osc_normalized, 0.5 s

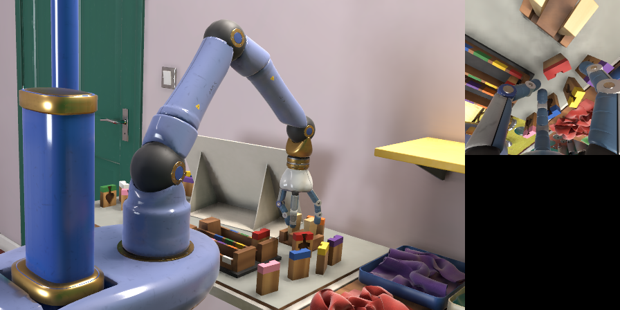R 511 -25 116, 0 0 -100, 7 -100 0, 48, tips 0 -12 147, 63 36 147, -10 6 146. Base. Camera -627 -831 574, 72 66 -20, 68 -73 6

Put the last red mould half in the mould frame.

[0.010, 0.000, -0.119, 0.000, 0.000, 0.000, 0.33, 0.000, 0.000, 0.000, 0.000, 0.000, 0.000, 0.000, 0.000, 0.000, 0.000, 0.000, 0.000]
